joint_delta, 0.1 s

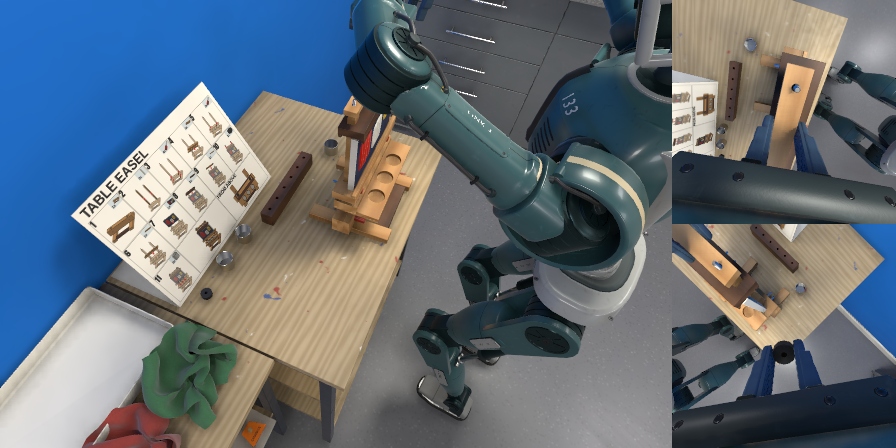R joints 114 42 -94 90 115 -84 -20, 501 -146 403, 11 31 -94, 94 -34 0, 24. L joints 121 15 -106 80 120 -89 -15, 476 35 383, 0 0 -100, -97 -25 0, 26. Torso joints 420. Base. Camera 89 699 921, 34 -46 -82, -80 -60 1

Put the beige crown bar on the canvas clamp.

R500500500500500500500476 L500501500501500500500514 B500500500
